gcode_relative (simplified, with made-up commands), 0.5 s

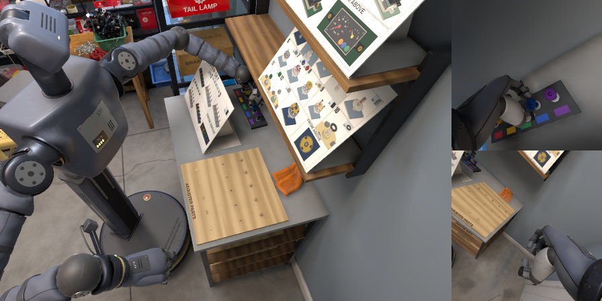R 441 -300 352, 0 0 -100, 76 65 0, 11, tips 17 28 107, 17 66 108, 6 43 74, -10 40 66, -21 39 60. L 482 605 74, -11 -10 -99, -74 -66 14, 30, tips 15 -24 125, 24 -69 125, 6 -70 125, -10 -41 64, -22 -40 58. Base. Camera 661 -401 1082, -19 55 -81, 95 31 -1

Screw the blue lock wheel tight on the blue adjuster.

T1 G91 G1 X0.0 Y0.0 Z0.0 A0.0 B0.0 C0.0 S11.6
T2 G91 G1 X-0.6 Y0.1 Z-7.6 A-0.1 B-0.2 C36.7 S30.3
T2 M100 (ring) 0.0 1.1 1.6
T2 M100 (little) 0.9 0.2 1.1
